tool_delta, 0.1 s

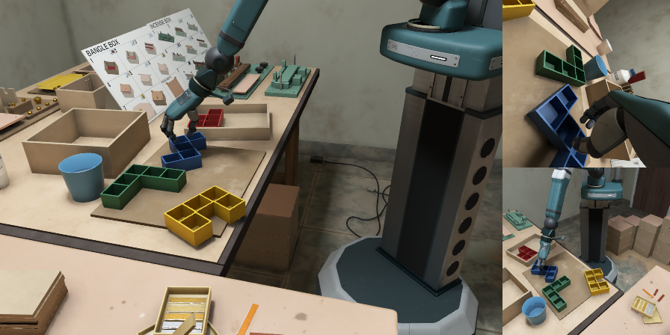R -205 475 1036, -10 95 28, -90 3 -43, 27, tips 15 25 124, 21 68 125, 4 68 125. Base. Camera 555, -1 49 87, 100 3 0

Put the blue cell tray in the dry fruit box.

R502500501500500500513t500488500i500513500m500512500 B500500500
